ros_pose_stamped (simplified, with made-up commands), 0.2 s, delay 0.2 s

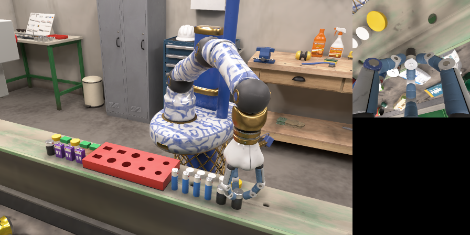R 458 465 48, -1 0 -100, 73 68 -1, 21, tips 0 -19 146, 16 9 146, -16 9 145. Base. Camera 1004 664 492, -74 -54 -40, -59 80 2
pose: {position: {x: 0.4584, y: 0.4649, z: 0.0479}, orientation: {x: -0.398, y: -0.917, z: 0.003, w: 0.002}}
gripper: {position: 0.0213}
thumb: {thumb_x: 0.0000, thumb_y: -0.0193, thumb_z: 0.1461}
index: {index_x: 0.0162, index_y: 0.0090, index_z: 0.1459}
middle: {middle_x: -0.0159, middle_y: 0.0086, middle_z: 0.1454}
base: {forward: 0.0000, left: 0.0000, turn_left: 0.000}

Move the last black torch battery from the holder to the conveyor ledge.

pose: {position: {x: 0.4592, y: 0.4645, z: 0.0478}, orientation: {x: -0.398, y: -0.917, z: 0.004, w: 0.002}}
gripper: {position: 0.0275}
thumb: {thumb_x: 0.0000, thumb_y: -0.0220, thumb_z: 0.1462}
index: {index_x: 0.0187, index_y: 0.0103, index_z: 0.1460}
middle: {middle_x: -0.0188, middle_y: 0.0105, middle_z: 0.1455}
